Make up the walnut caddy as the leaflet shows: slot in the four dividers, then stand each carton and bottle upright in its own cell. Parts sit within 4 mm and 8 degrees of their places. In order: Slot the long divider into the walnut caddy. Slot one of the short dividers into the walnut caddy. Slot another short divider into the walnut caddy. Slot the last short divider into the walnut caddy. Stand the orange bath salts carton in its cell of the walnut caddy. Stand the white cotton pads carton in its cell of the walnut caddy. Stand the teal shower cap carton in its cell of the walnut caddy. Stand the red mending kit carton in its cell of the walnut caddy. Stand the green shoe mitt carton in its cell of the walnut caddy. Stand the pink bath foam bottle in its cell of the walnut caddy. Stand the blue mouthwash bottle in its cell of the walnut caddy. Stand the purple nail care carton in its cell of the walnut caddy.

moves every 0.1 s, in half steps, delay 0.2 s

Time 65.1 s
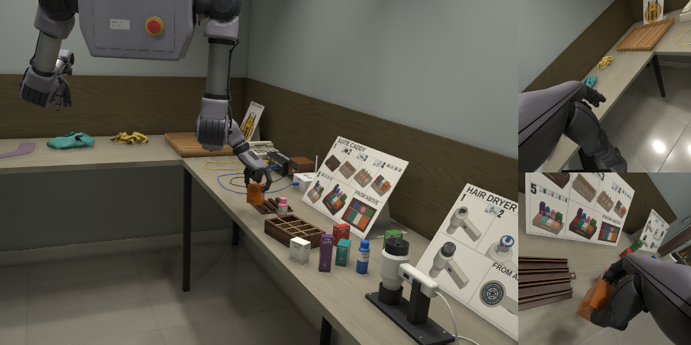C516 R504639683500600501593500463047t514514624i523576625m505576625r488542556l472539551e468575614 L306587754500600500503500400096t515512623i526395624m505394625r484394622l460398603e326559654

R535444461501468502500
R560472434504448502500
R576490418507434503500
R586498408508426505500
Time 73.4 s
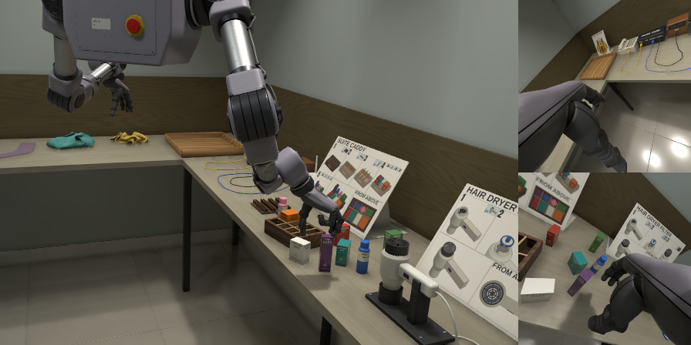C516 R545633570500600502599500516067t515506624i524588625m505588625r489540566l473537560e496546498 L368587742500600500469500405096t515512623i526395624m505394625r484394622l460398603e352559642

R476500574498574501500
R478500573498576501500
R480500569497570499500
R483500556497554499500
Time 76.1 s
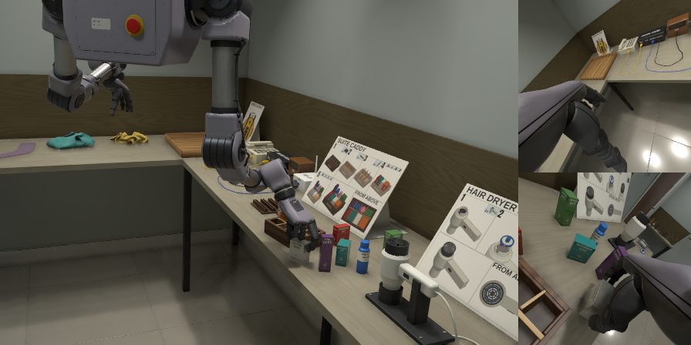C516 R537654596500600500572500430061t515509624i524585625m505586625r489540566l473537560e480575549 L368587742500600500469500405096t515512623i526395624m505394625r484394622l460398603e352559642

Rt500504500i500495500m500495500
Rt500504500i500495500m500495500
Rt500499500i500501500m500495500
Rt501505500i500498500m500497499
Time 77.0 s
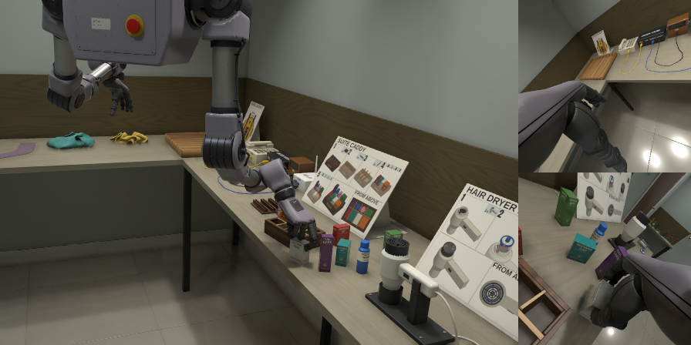C516 R537654596500600500572500430047t515516624i523578625m505578625r489540564l473538558e480575549 L368587742500600500469500405096t515512623i526395624m505394625r484394622l460398603e352559642

R500472500l500500498
R500458500r500500497l500500498
R500452500
R500470500r500501497l500501498
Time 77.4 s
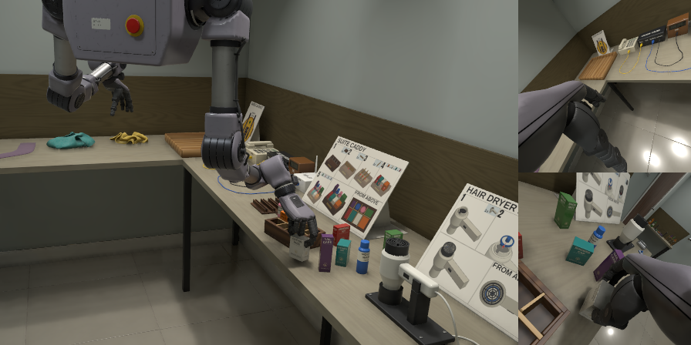C516 R537650596500600500572500430046t514517624i523577625m505577625r489540561l473538556e480575548 L368587742500600500469500405096t515512623i526395624m505394625r484394622l460398603e352559642

hold
hold
R500500500t505537488r500501499l500501498
hold
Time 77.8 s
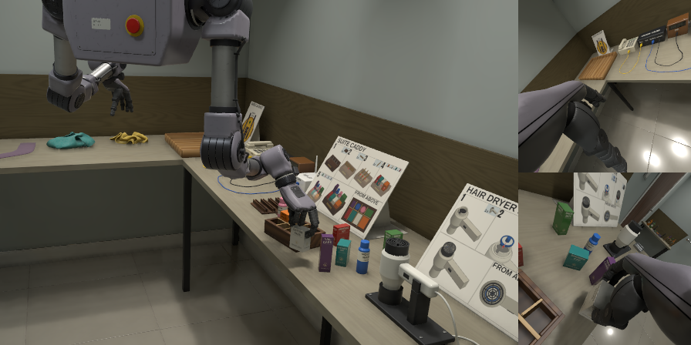C516 R537644596500600500572500430046t514517624i523577625m505577625r488541557l473538553e480574545 L368587742500600500469500405096t515512623i526395624m505394625r484394622l460398603e352559642

R500492500
R500476500r500501499l500501499
R500452500
R500428500
R500418500
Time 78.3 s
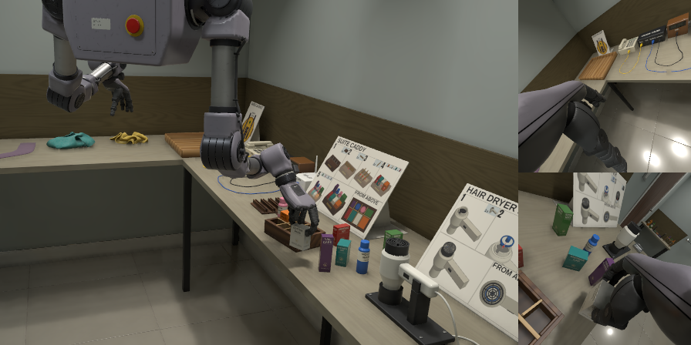C516 R537642596500600500572500430045t514517624i523577625m505577625r488542556l472539551e480574545 L368587742500600500469500405096t515512623i526395624m505394625r484394622l460398603e352559642

R500424500
R502444506500496500500
R502470515500488500500
R502490532502472499500
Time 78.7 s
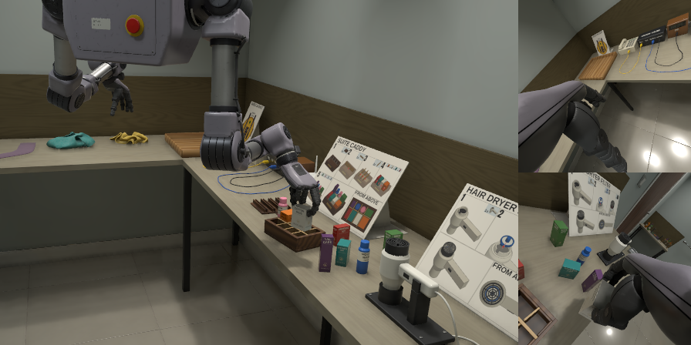C516 R537625596500600500572500430045t514517624i523577625m505577625r488543556l472540551e480573542 L368587742500600500469500405096t515512623i526395624m505394625r484394622l460398603e352559642

R501498554504452500500
R503500572507438500500
R506500584510426501500
R506500588510420501500
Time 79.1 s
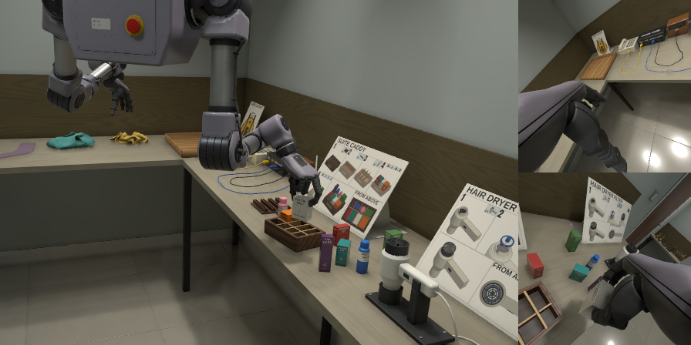C516 R538622603500600502584501446045t514517624i523577625m505577625r488543556l472540551e478574543 L368587742500600500469500405096t515512623i526395624m505394625r484394622l460398603e352559642

R507500593511416502500
R507502590509418504500
R508506587509422506500
R506520577509434506500
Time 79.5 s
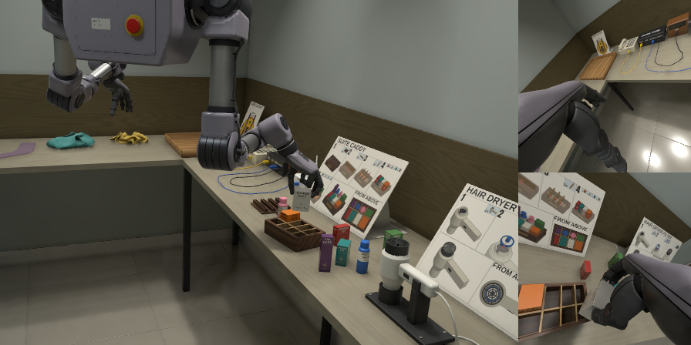C516 R538622622496600507600504501045t514517624i523577625m505577625r488543556l472540551e479574545 L368587742500600500469500405096t515512623i526395624m505394625r484394622l460398603e352559642

R505540561508448505500
R503546534504466502500
R501538516503484501500
R500522504503496501500
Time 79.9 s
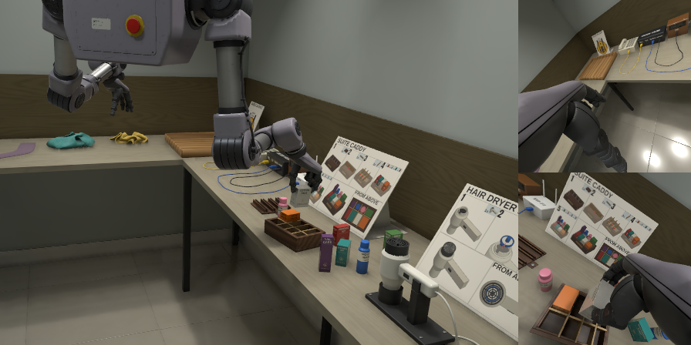C516 R540626638488599507587507549045t514517624i523577625m505577625r488543556l472540551e487574549 L368587743500600500469500405096t515512623i526395624m505394625r484394622l460398603e352559642

hold
hold
R500502500500500500500
hold
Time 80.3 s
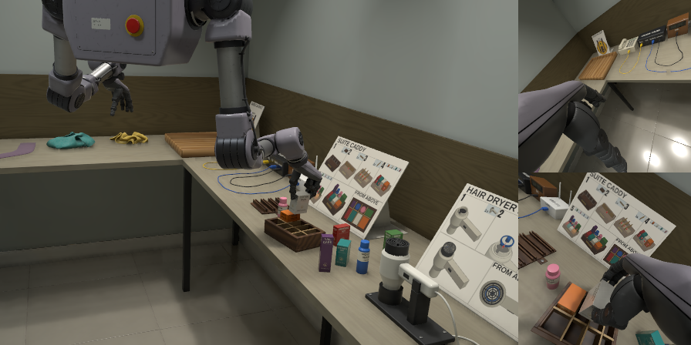C516 R540631640487599508583506555045t514517624i523577625m505577625r488543556l472540551e488574550 L368587742500600500469500405096t515512623i526395624m505394625r484394622l460398603e352559642

R500500500
hold
hold
R501500502
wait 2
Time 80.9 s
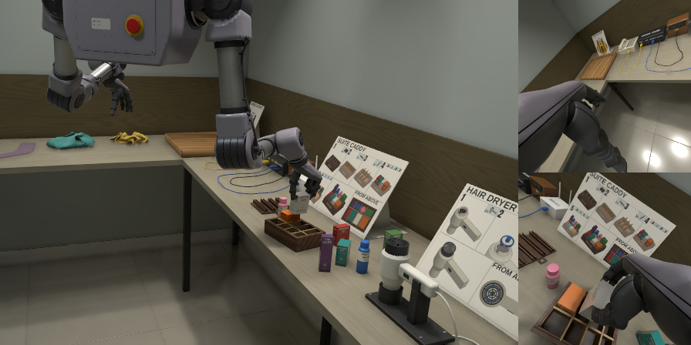C516 R540632640487599508583506555045t514517624i523577625m505577625r488543556l472540551e488574550 L368587742500600500469500405096t515512623i526395624m505394625r484394622l460398603e352559642

hold
R500524500
R500548500498500501500
R500544500
R500526500
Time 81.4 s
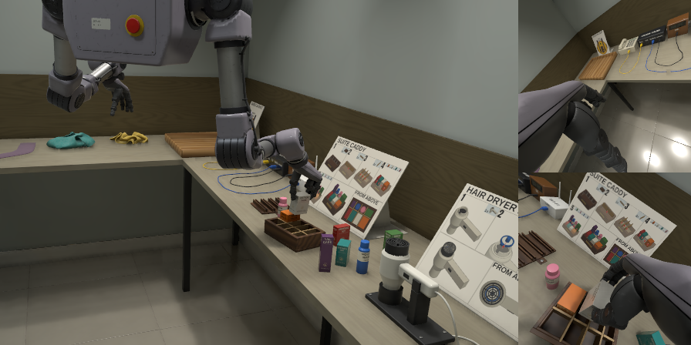C516 R540633641487599508583506555045t514517624i523577625m505577625r488543556l472540551e488574551 L368587742500600500469500405096t515512623i526395624m505394625r484394622l460398603e352559642

R501516497
R501512497
R506508498
R509508499
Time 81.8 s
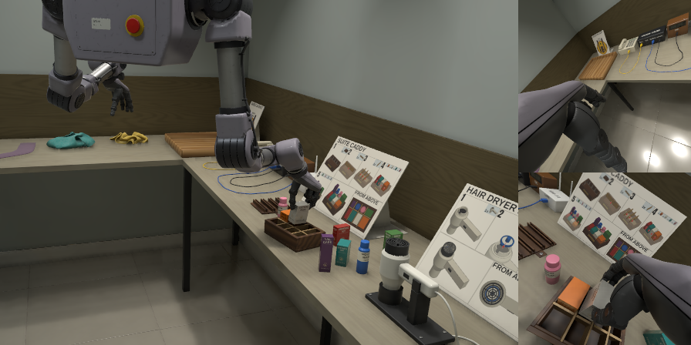C516 R540641640487599507583507555045t514517624i523577625m505577625r488543556l472540551e488575553 L368587742500600500469500405096t515512623i526395624m505394625r484394622l460398603e352559642

R506512501498502494500
R495518503494500487500
R487528506493500485500m500482495
R487536506493500485500
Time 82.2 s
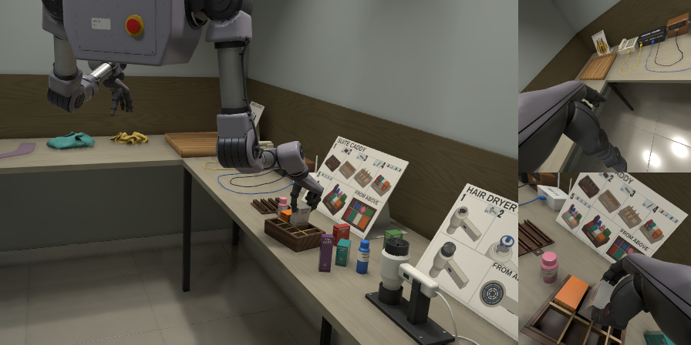C516 R541643640488599507583506555045t515517624i523577625m505577625r488543556l472540551e488575554 L368587742500600500469500405096t515512623i526395624m505394625r484394622l460398603e352559642

R490534504496500490500
R492526503500500496500
R498516501
R500508500
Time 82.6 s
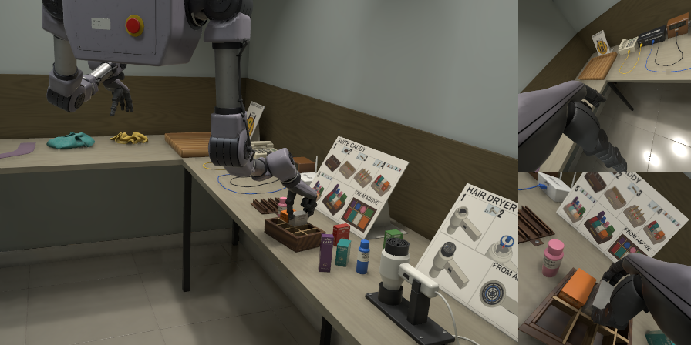C516 R539650641498600502584501555045t515517624i523577626m505577625r488543556l472540551e484575558 L368587742500600500469500405096t515512623i526395624m505394625r484394622l460398603e352559642

R502504499
hold
hold
hold
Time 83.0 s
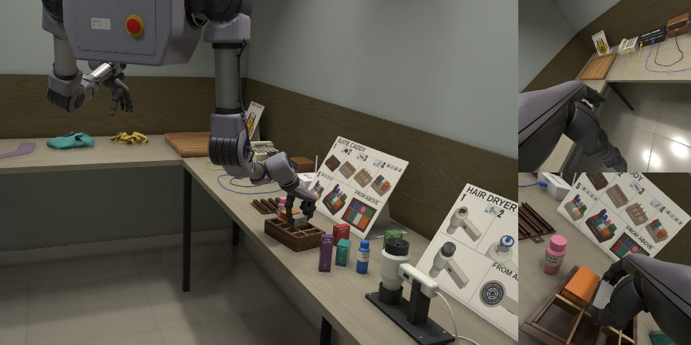C516 R539652641498600502584500555045t515517624i523577626m505577625r488543556l472540551e483575559 L368587742500600500469500405096t515512623i526395624m505394625r484394622l460398603e352559642

R499500498t502520496i499490498m500491498
Rt500499500i500499500m500499500
Ri500501500m500501500
hold
Rt500501500i500501500m500501500
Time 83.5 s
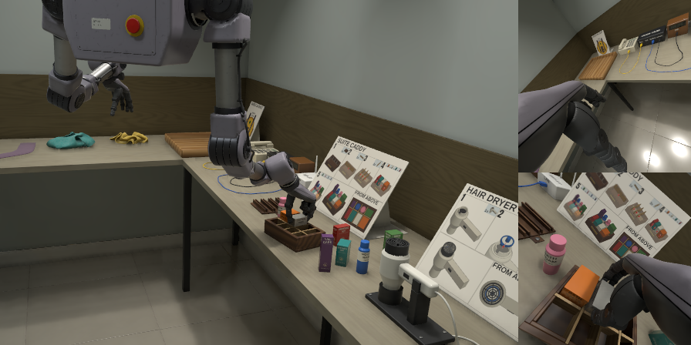C516 R539652641498600502584500555049t514514624i523578626m505578625r488543556l472540551e483575559 L368587742500600500469500405096t515512623i526395624m505394625r484394622l460398603e352559642

Rt500501500i500501500m500501500
Rt500497500i500505500m500505500
Rt501493500i501509500m500509500r500498505l500499504
Rt501490500i501510500m500510500r500499505
Rt501490500i501510500m500510500r500499505l500499505
Rt500494500i501506500r500499506l500499504
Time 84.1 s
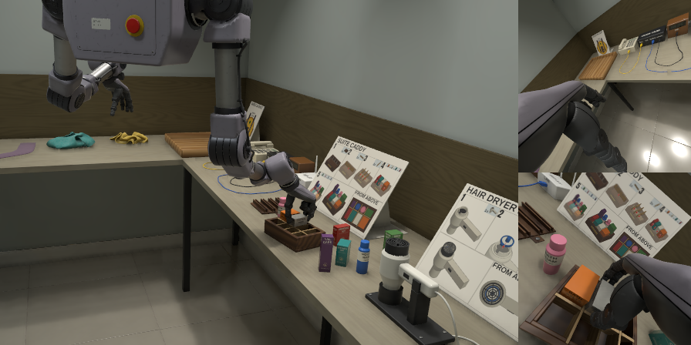C516 R539652641498600502584500555058t514511624i524583626m505584626r488542557l472540551e483575559 L368587742500600500469500405096t515512623i526395624m505394625r484394622l460398603e352559642

Ri500502500m500502500l500499504
Rl500499503
R500498500
Rt500501500r500500501
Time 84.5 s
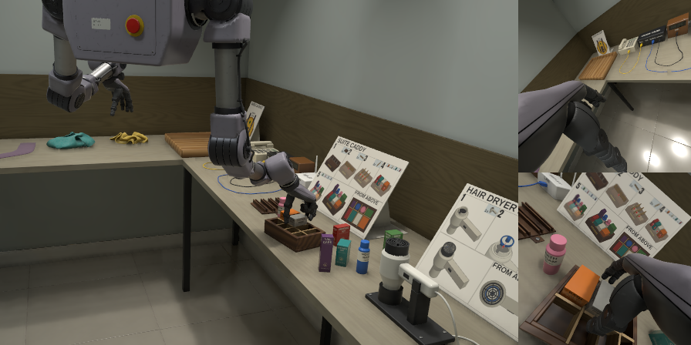C516 R539652641498600502584500555077t515501624i525593626m505593626r489540564l473538557e483575559 L368587742500600500469500405096t515512623i526395624m505394625r484394622l460398603e352559642

R500496500
R500488500
R500474500
R502454499
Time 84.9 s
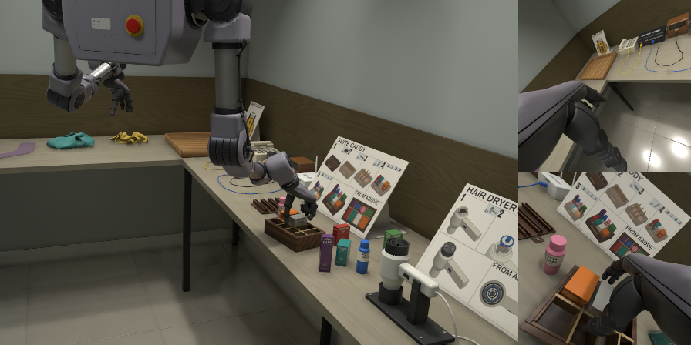C516 R539651641498600502584500555076t515502624i525592626m505592626r489540566l473538559e483575559 L368587742500600500469500405096t515512623i526395624m505394625r484394622l460398603e352559642

R502430499499498498500
R510432486497494499500
R524456463498486501500
R545480436500474500500
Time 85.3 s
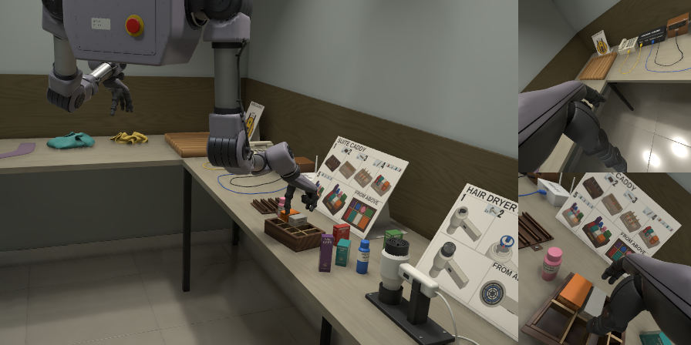C516 R539641641499600502583500555076t515502624i525592626m505592626r489540566l473538559e483575556 L368587742500600500469500405096t515512623i526395624m505394625r484394622l460398603e352559642

R564494410499464498500
R576498392499458498500
R578498389499454498500
R577500387499454498500
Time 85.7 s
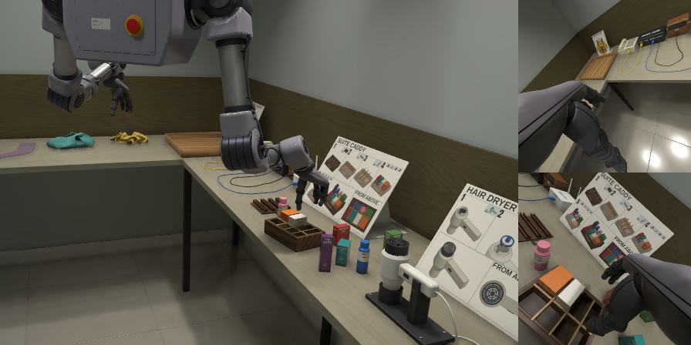C516 R548635628499600501572500569076t515502624i525592626m505592626r489540566l473538559e495571539 L368587743500600500469500405096t515512623i526395624m505394625r484394622l460398603e352559642

R570500398500460500500
R559498418500468500500
R541498445500478500500
R520502471500488500500
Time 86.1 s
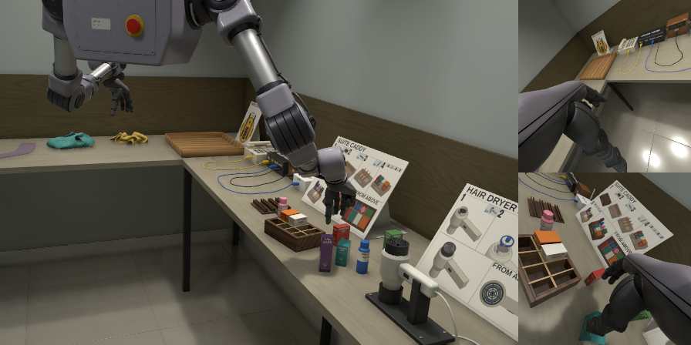C516 R564635605500600500545500589075t515502624i525592626m505592626r489540566l473538559e520551518 L368587742500600500469500405096t515512623i526395624m505394625r484394622l460398603e352559642

R507502489
hold
hold
hold
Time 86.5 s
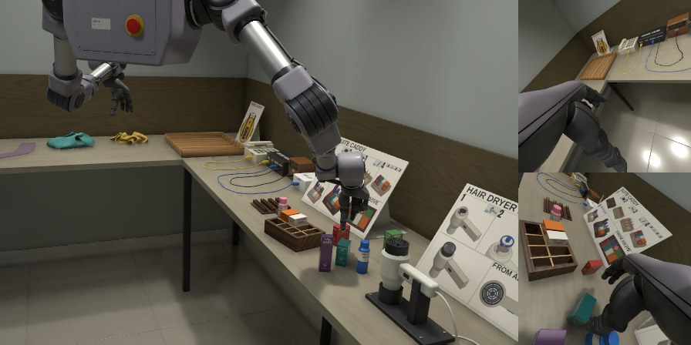C516 R570635597501600500536500593075t515502624i525592626m505592626r489540566l473538559e528543514 L368587742500600500469500405096t515512623i526395624m505394625r484394622l460398603e352559642

hold
R498502501
R497502499
hold
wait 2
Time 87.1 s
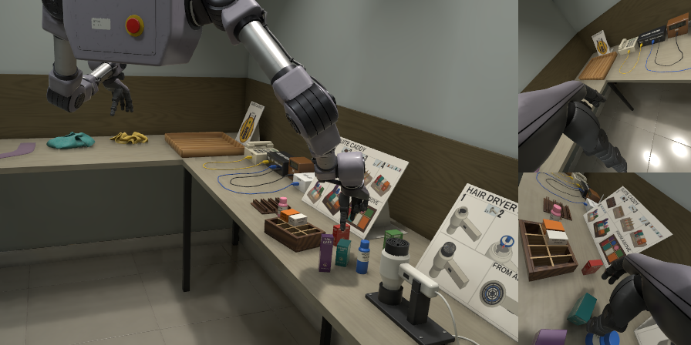C516 R570635597500600500536500593075t515502624i525592626m505592626r489540566l473538559e528543514 L368587742500600500469500405096t515512623i526395624m505394625r484394622l460398603e352559642

R500528500500498500500t500504500i500498500m500497500
R500558500500496500500t500505500i500496500m500495500
R499572503t500505500
R501570502t500505500i500496500m500495500
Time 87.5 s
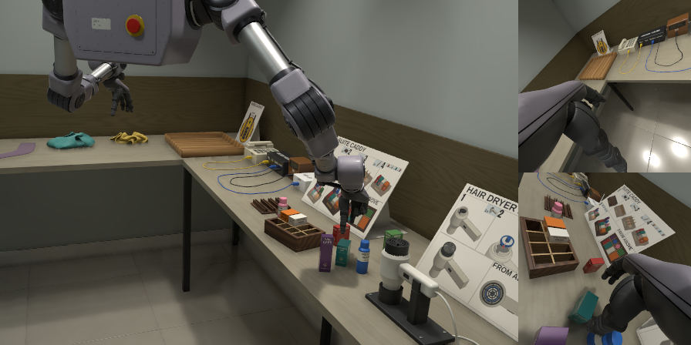C516 R570640597500600500535500594073t515504624i525591626m505591626r489540566l473538559e527545515 L368587742500600500469500405096t515512623i526395624m505394625r484394622l460398603e352559642

R500556500498500501500t500505500i500496500m500495500
R500536500i500496500m500495500
R502518499t500504500i500496500m500495500
Rt500504500i500496500m500495500
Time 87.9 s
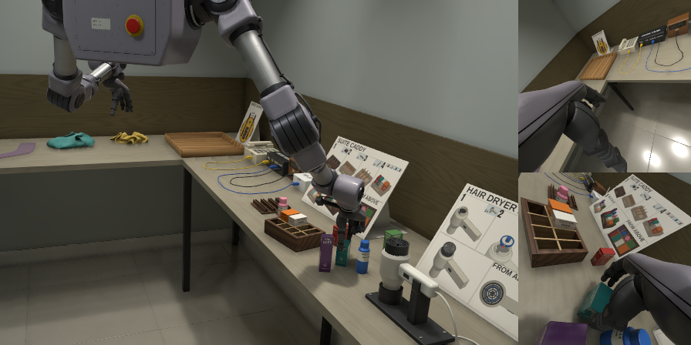C516 R569653597500600500534500594061t515510624i524586626m505584626r489540566l473538559e521555524 L368587742500600500469500405096t515512623i526395624m505394625r484394622l460398603e352559642

Rt500504500i500496500m500495500
Rt500504500i500495500m500494500
Rt500499500i500495500m500499500
Ri500495500
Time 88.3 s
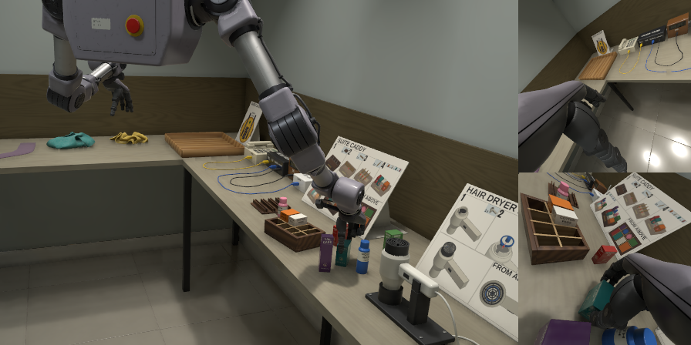C516 R570654597500600500534500594052t515513624i524581626m505579626r489540566l473538559e520557526 L368587742500600500469500405096t515512623i526395624m505394625r484394622l460398603e352559642

Ri500495500
Rt501514498i500495499m500492498r500500499
Rt502530494i499489498m500486496r500500497l500500498
Rt503540489i499484496m500482494
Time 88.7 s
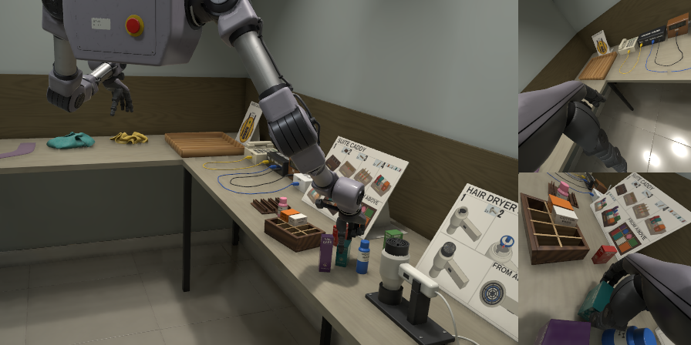C516 R570654597500600500534500594051t515511624i523577626m505578626r489540566l473538559e520557526 L368587742500600500469500405096t515512623i526395624m505394625r484394622l460398603e352559642

R500496500t503537490i499483496r500500497l500500497
R500490500t503537490i498480496m500480494r500500497
R500482500t504537489l500500498
R500472500r500500497l500500498
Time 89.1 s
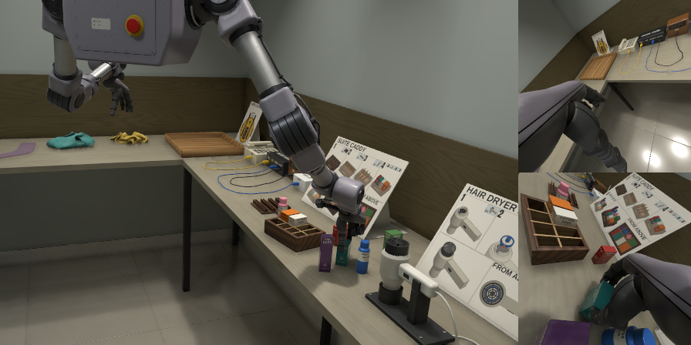C516 R570654597500600499534501594046t515516624i523577625m505576625r489540563l473538557e520556526 L368587742500600500469500405096t515512623i526395624m505394625r484394622l460398603e352559642

R500458500
R500452500i499482496r500501497l500501498
R500468500
Rr500501498l500501498
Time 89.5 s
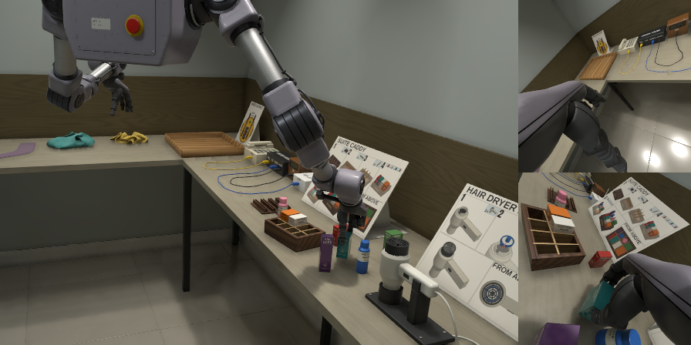C516 R570646597500600499534501594045t514516624i523576625m505576625r489540559l473538554e522553521 L368587742500600500469500405096t515512623i526395624m505394625r484394622l460398603e352559642

hold
Rr500501498l500501498
hold
hold
R500482500
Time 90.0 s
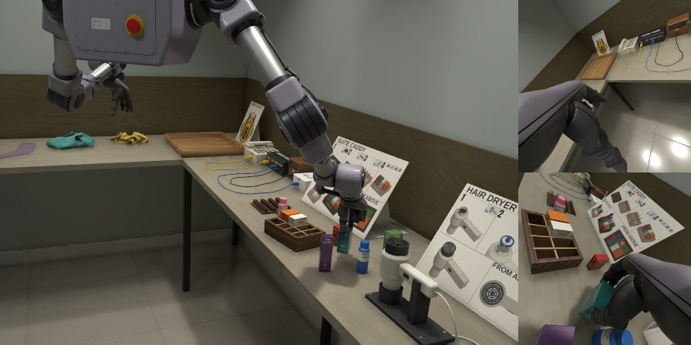C516 R570644597500600500534501594045t514516624i523576625m505576625r488542556l472539552e524550519 L368587742500600500469500405096t515512623i526395624m505394625r484394622l460398603e352559642

R500462500
R502434499
R502414499
R500418500
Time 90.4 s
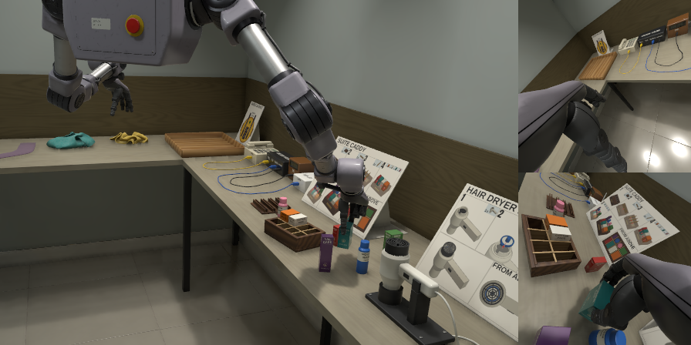C516 R570638597500600499534501594045t514516624i523576625m505576625r488542556l472540551e526547517 L368587742500600500469500405096t515512623i526395624m505394625r484394622l460398603e352559642

R496436505501502502500
R485466521501510502500
R472488542500520504500
R451498569500534507500
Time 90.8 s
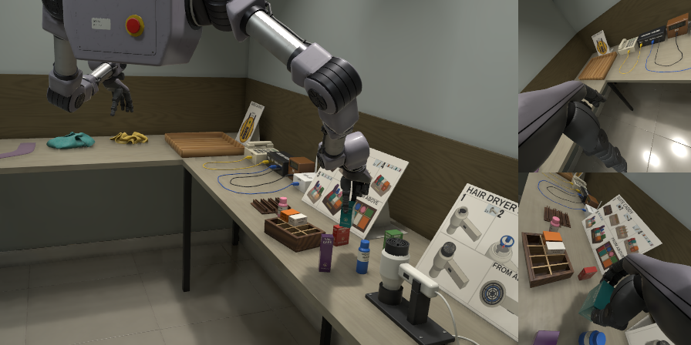C516 R569622597500600499535501594045t514516624i523576625m505576625r488542556l472540551e538529512 L368587742500600500469500405096t515512623i526395624m505394625r484394622l460398603e352559642

R438500592499546510500t505537489r500501500l500501500
R427504608500552512500
R426510611502554511500
R435528596504546510500
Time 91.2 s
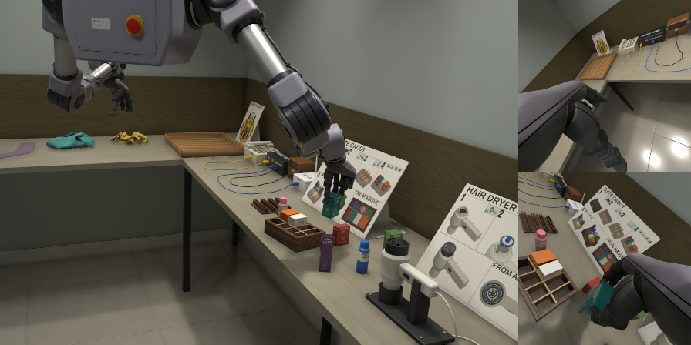C516 R558622613494600501560503580045t515516624i523576625m505576625r488543556l472540551e525547516 L368587742500600500469500405096t515512623i526395624m505394625r484394622l460398603e352559642

R453544568502534506500
R473544536499518503500
R489532516501508502500
R499518503
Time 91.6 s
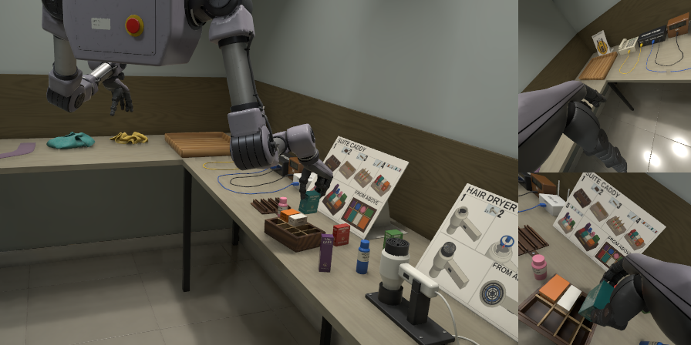C516 R546628632488599505581507558045t515516624i523576625m505576625r488543556l472540551e498571539 L368587743500600500469500405096t515512623i526395624m505394625r484394622l460398603e352559642

R500506500500500500500
hold
hold
hold
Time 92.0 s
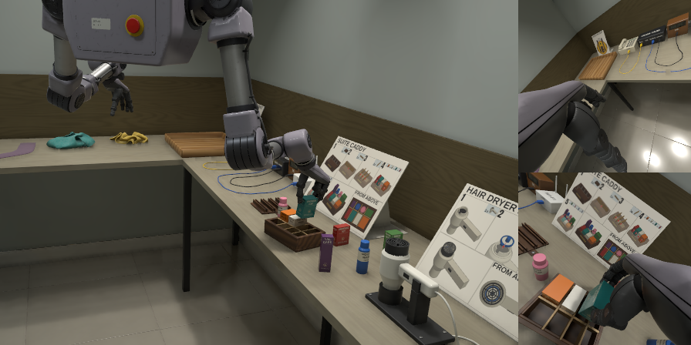C516 R545632633488599505582507557045t515516624i523576625m505576625r488543556l472540551e494572543 L368587742500600500469500405096t515512623i526395624m505394625r484394622l460398603e352559642

hold
R502500499
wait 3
R500524500
R502548499
R500544500
